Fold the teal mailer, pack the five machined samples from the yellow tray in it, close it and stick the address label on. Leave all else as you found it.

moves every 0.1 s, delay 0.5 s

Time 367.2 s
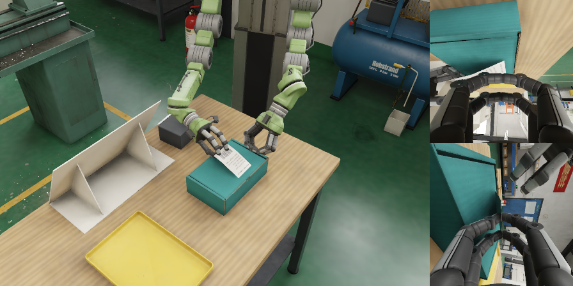C542 R508725489561531427520405476000t518496645i518506645m482506646r482496646e487700608 L533720483449571451569500428000t518506630i518496630m482495631r482505630e582697585

L480518489
L484520491
L489520493
L494514496
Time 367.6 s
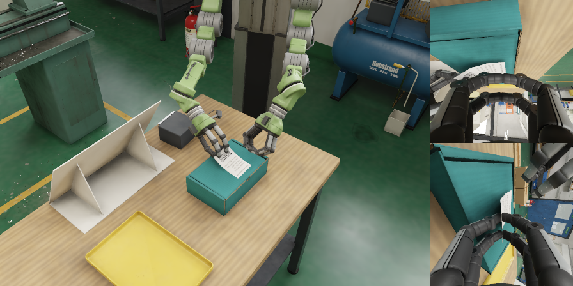C542 R508727488553556436536417457000t518496645i518506645m482506646r482496646e488692604 L530723481449571451569500428000t518506630i518496630m482495631r482505630e581696583

R501499502500499500500
hold
Li500521484
Rt500517490i500476486m500474485r500525484
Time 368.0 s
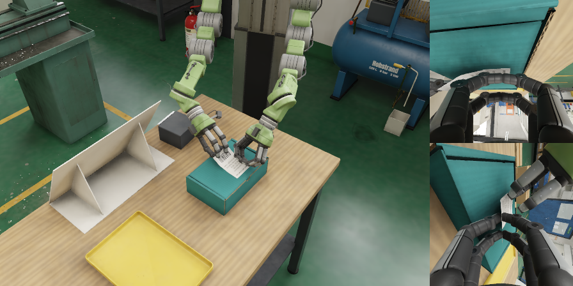C542 R507726488553556436536417457000t518496645i518506645m482506646r482496646e488692604 L523731476449571451569500428000t518506630i518496630m482495631r482505630e578696579

Rt500506497i500491496m500491496r500509496 L499507501
R501499500t500499500i500501500m500500501r500499500 L499508501
R501498500t500499500i500501500m500501500r500499500
Rt500499500i500502500m500501500r500499500
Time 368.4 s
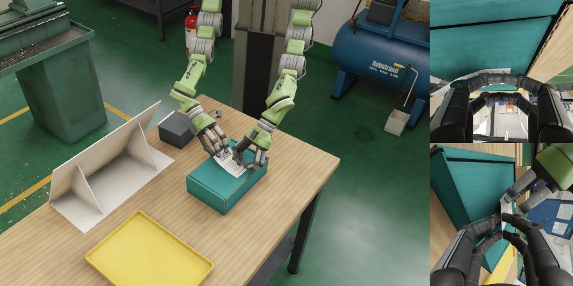C542 R507726489553556436536417457000t518496645i518506645m482506646r482496645e488691604 L523731476449571451569500428000t518506629i518496629m482495631r482505630e578696579

R500496501t500499499i500502500m500502499r500498500
R499494501t500495499i500506500m500505499r500492500
R499492501t500487500i500512501m500512500r500483501
R498491501t501480500i500516501m500516501r500476500
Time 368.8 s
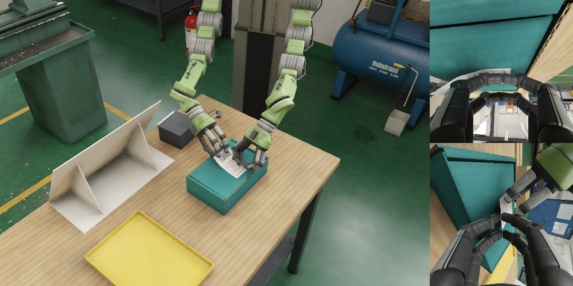C542 R508726489553556436536417457000t518493646i518507646m482508647r482495646e488691603 L523731476449571451569500428000t518506629i518496629m482495631r482505630e577695578

R496491503t501476499i500519501m500518501r500472499
R494491504t501474497i500519500m500518500r500471497 Lt500487491
R491492507t500475496i500517500m500517500r500473496
R488493510t500482497m500511500r500480497
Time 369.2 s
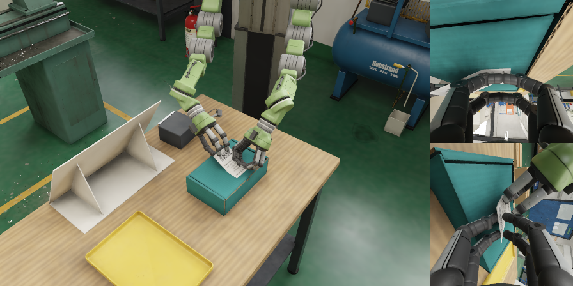C542 R508724489553556437536417457012t518485646i518513646m482513646r482487646e488691603 L523731476449571451569500428000t518506629i518496629m482495631r482505630e577695578

R487495514t500497501r500496501
R486497517t500503502r500508503
R485493519t500510503r500513503 L501508502500500500500
R486489520t500508502
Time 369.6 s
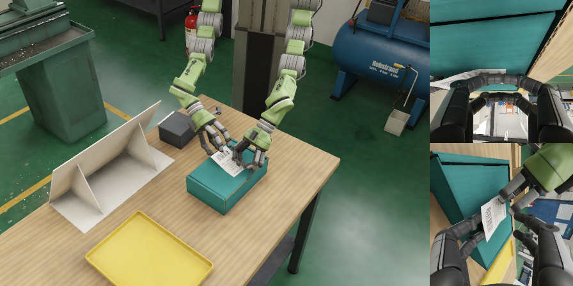C542 R506721490553556436536417457064t519455644i518535647m482535647r482455644e488691604 L522731475449570451569500428000t518506629i518496629m482495631r482505630e577695578

R486486520t500506501
R486487518
R491492511
R497497504
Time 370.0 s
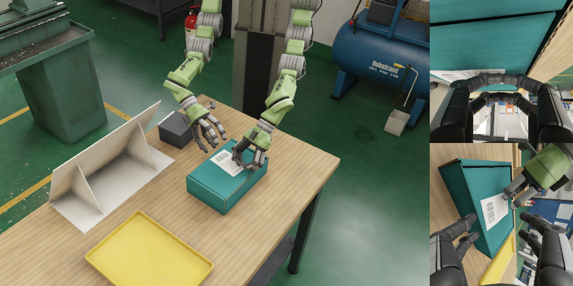C542 R501719496553556437536417457071t519453646i518540647m482540647r482454646e486693610 L522731475449570451569500428000t518506629i518496629m482495631r482505630e577696578

hold
hold
hold
hold
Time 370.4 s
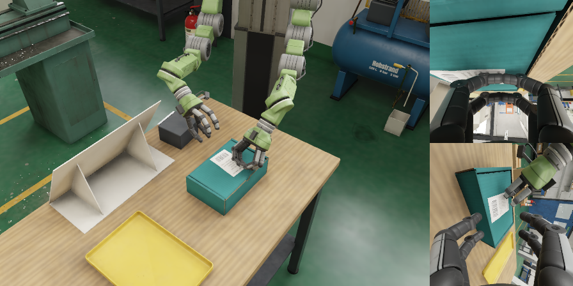C542 R495715503553556436536417457065t519459647i518540647m482540647r482458646e484695614 L522731475449570450569500428000t518506629i518496629m482495631r482505630e577696578

R494492512 L500502502
R487484523 L498497502
R483480530 L494492502500499500500
R484479532 L490490500499498501500
R486479532 L487494499498498501500
R487480531 L487501498
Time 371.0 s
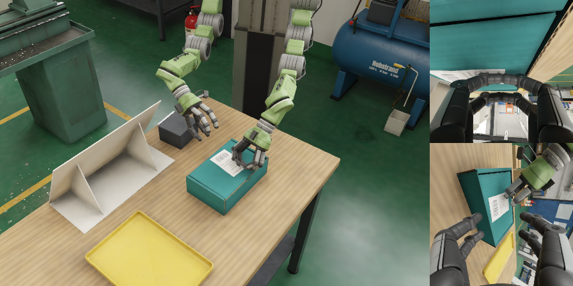C542 R495714503553556437536417457065t519459647i518540647m482540647r482458646e484695615 L522731475449570450569500428000t518506629i518496629m482495631r482505630e577695578

R488481530 L490508498499499500500
R489482529 L494511498
R493488519 L498510500500499501500
L500509502
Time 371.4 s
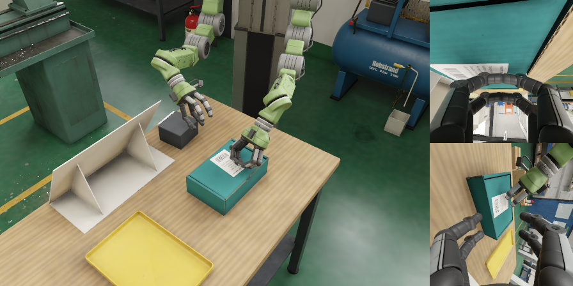C542 R489707515553556436536417457065t519459647i518540647m482540647r482459646e482696623 L520729475449570450570500429000t518506629i518496629m482495631r482505630e576695578

hold
L500508502
R500500500 L498500505
L493493508
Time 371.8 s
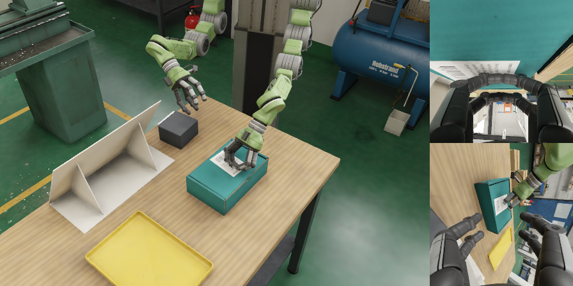C542 R484699526553556436536417457065t519459647i518540647m482540647r482459646e482695629 L516731474450569448571499430000t518506629i518496629m482495631r482505630e574694577

L486492514
L482494518499500500500
L487506516
L493511508
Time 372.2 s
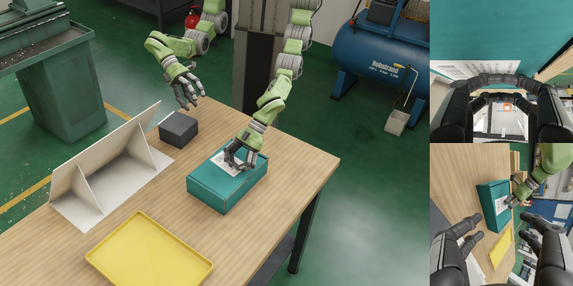C542 R484699527553556437536417457065t519459647i518540647m482540647r482459646e481695629 L516731474450569448572500430000t518506629i518496629m482495631r482505630e574694578

L498510502
L499506502
L497499505
L493492508
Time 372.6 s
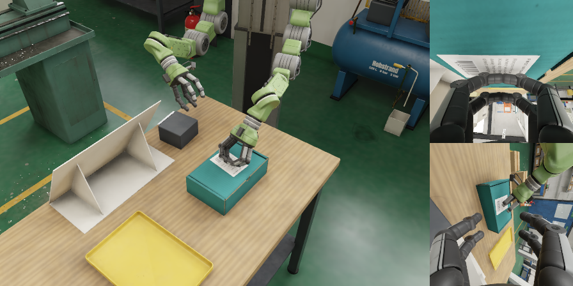C542 R483699527553556437536417457065t519459647i518540647m482540647r482459646e481695629 L510730479450569448572500430000t518506629i518496629m482495631r482505630e572696582

L487491513
L483496516
L487507513
L493512507
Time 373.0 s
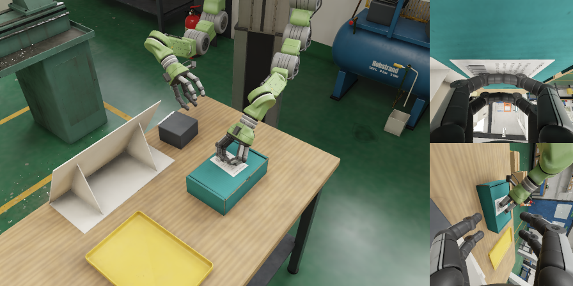C542 R484699527553556437536417457065t519459647i518540647m482540647r482459646e481695629 L509731480450569448572499430000t518506629i518496629m482495631r482505630e571697582

L498510502
L500506502
L502498504
L505488507
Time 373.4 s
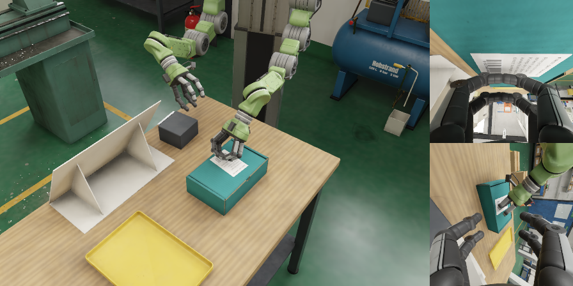C542 R483699527553556437536417457065t519459647i518540647m482540647r482459646e481695629 L503729485450569448572499430000t518506629i518496629m482495631r482505630e569698585

L506477508
L506472508
L505481506
hold
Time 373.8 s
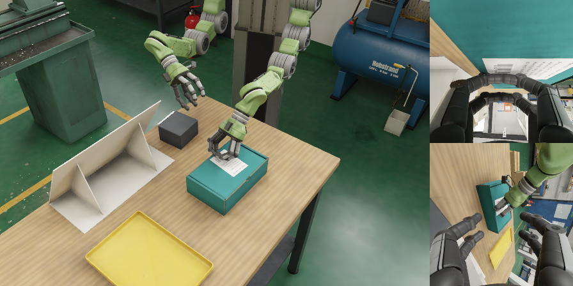C542 R484699527553556437536417457065t519459647i518540647m482540647r482459646e481695629 L502731486450569448572499430000t518506629i518496629m482495631r482505630e569698585

hold
hold
L500499500
hold
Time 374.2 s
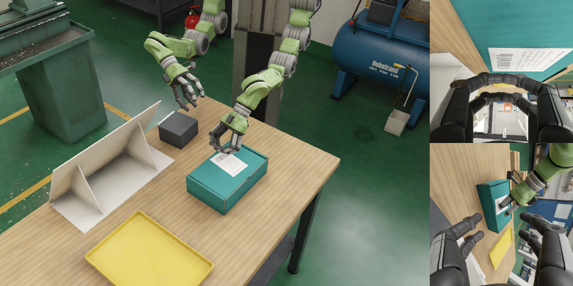C542 R483699527553556437536417457065t519459647i518540647m482540647r482459646e481695629 L504723489450569448572499430000t518506629i518496629m482495631r482505630e570697587

R501498502
R502498502
hold
hold
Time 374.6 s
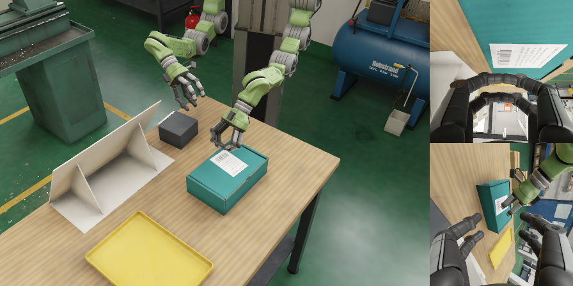C542 R483699527553556437536417457065t519459647i518540647m482540647r482459646e481695629 L504722489450569448572500430000t518506629i518496629m482495631r482505630e570697587

hold
L517487508501500500500t500490494i500518489m500519487r500481487
L533475514501500499500t500505507i500499505m500501503r500500504
L541469518502500498500t500526514i500472514m500477511r500523511
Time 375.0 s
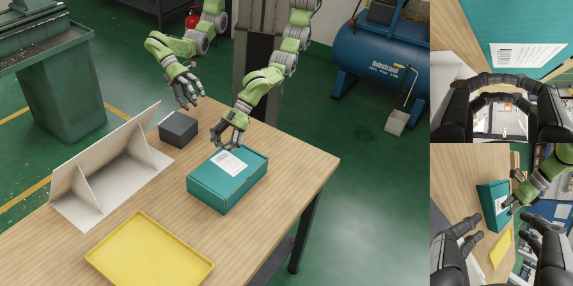C542 R484698527553556437536417457065t519459647i518540647m482540647r482459646e481695629 L504722489450569448572500430000t518506629i518496629m482495631r482505630e570697587

L541472518503500497500t500531513i500461513m500467511r500534512
L542473518505500496500t500527508i500466509m500467510r500534510
L544474518505501496500m500480504
L546474519506501496500t500505500r500509501
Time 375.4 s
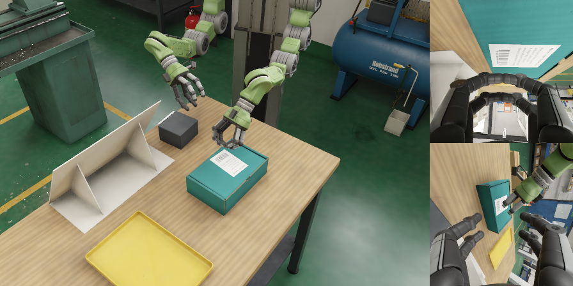C542 R483699527553556437536417457065t519459647i518540647m482540647r482459646e481695629 L510717491450570448572500430000t518507632i518496631m482494632r482505632e573697589

L544477519506500496500t500502499
L529484513504500496500t500502500
L512494506t500502500
L502499501
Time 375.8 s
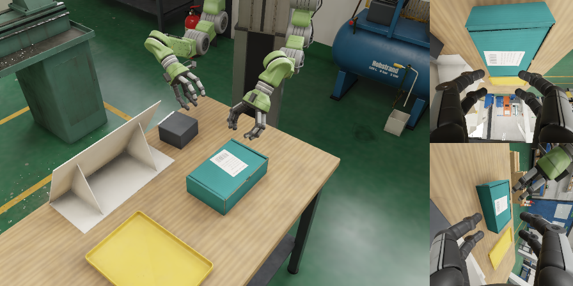C542 R484698527553556437536417457065t519459647i518540647m482540647r482459646e481695629 L527706499453574452572500430064t518540646i518459645m482460645r482540645e580695592

L500500500
hold
hold
hold
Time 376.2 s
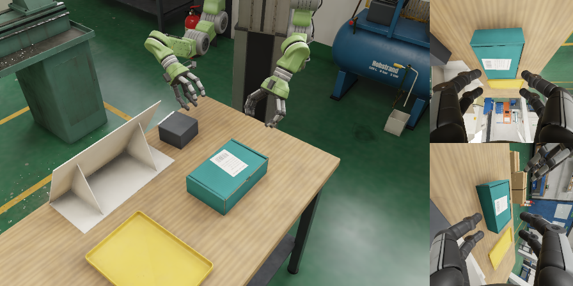C542 R484698527553556437536417457065t519459647i518540647m482540647r482459646e481695629 L539700504456578456572500430069t518542645i518457645m482458645r482543645e584691593

hold
hold
hold
hold
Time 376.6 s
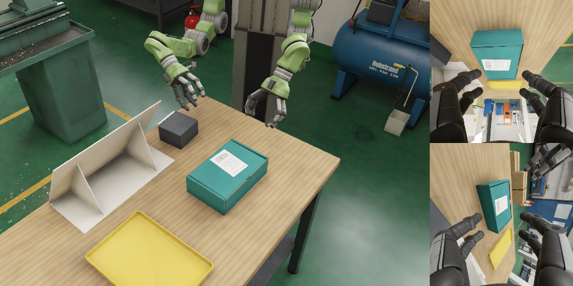C542 R484699527553556437536417457065t519459647i518540647m482540647r482459646e481695629 L539700503457579456572500430069t518543645i518457645m482458645r482543645e584691593

hold
hold
hold
hold
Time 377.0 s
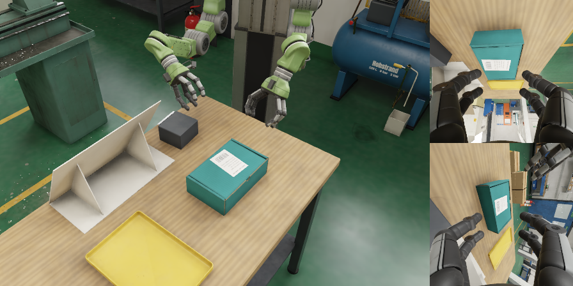C542 R484699527553556437536417457065t519459647i518540647m482540647r482459646e481695629 L539700504457579456572500430069t518543645i518457645m482458645r482543645e583691593

hold
hold
hold
hold
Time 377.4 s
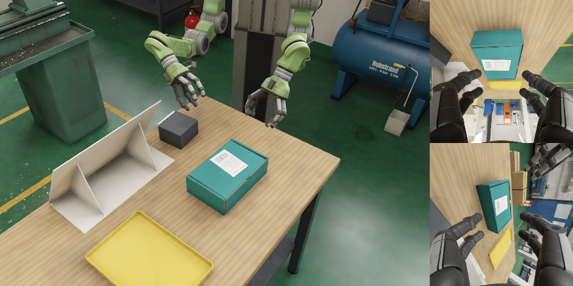C542 R484698527553556437536417457065t519459647i518540647m482540647r482459646e481695629 L539700504457579456572500430069t518543645i518457645m482458645r482543645e584691593

done
